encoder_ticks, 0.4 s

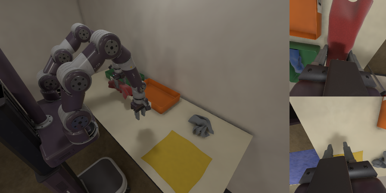R joints 4 17 29 111 0 22 -94, 382 -211 141, 0 0 -100, 100 0 0, 36. L joints -6 44 -2 101 0 36 -84, 492 144 151, 0 0 -100, -100 0 0, 62. Torso joints 804. Base. Camera 8 -670 760, 53 58 -62, 73 -69 -3
2092,2244,2382,3315,2048,2299,979,36,1982,2551,2029,3202,2049,2455,1091,62,804,0,0,2048

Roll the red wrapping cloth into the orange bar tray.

2092,2243,2382,3316,2048,2298,979,36,1982,2549,2029,3204,2049,2455,1091,54,804,3,-3,2048
